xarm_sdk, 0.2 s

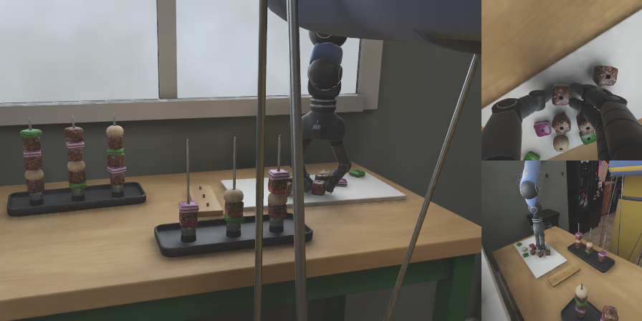R 778 -300 40, 0 0 -100, 69 73 0, 29, tips 0 -27 176, 15 23 178, -15 24 178. Camera -246 346 414, 89 -38 -26, -39 -92 2
arm.set_servo_cartesian([778.0, -300.0, 39.9, -180.0, 0.0, 136.7])
arm.set_gripper_position(159)
arm.move_thumb(0.0, -27.4, 176.5)
arm.move_index(15.2, 23.3, 178.1)
arm.move_middle(-15.2, 23.9, 178.0)

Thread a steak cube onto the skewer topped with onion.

arm.set_servo_cartesian([778.0, -299.1, 41.2, -180.0, 0.0, 136.7])
arm.set_gripper_position(67)
arm.move_thumb(0.0, -19.4, 173.4)
arm.move_index(15.2, 17.3, 176.1)
arm.move_middle(-15.2, 18.9, 176.0)
